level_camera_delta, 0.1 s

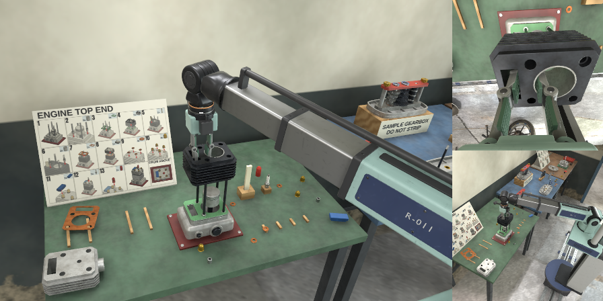R -21 585 881, 5 100 -2, 93 -4 37, 22. Base. Camera 850, 4 54 84, 100 -8 0

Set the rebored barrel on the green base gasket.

R501532500501500499478
